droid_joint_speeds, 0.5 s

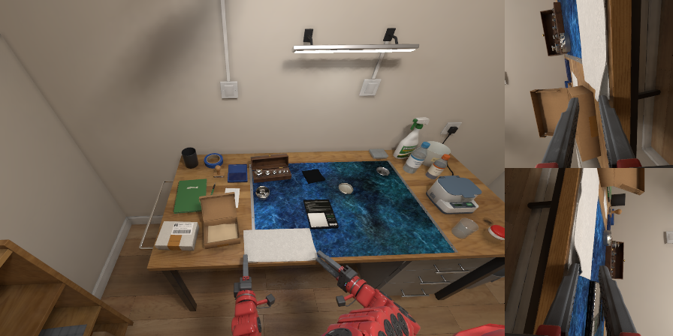R joints -21 9 26 -7 -41 33 136, 543 -286 783, 80 54 -24, 27 2 96, 26. L joints 10 -7 -20 17 -29 7 74, 538 8 785, 96 0 -28, -28 0 -96, 26. Torso joints 760. Camera 165 -5 1632, 73 -3 -68, -4 -100 0

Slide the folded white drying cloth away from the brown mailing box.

[0.01, -0.01, 0.00, 0.00, 0.00, 0.01, -0.01, 0.68, -0.19, 0.01, 0.03, 0.02, 0.45, 0.00, -0.29, 0.68, 0.001]
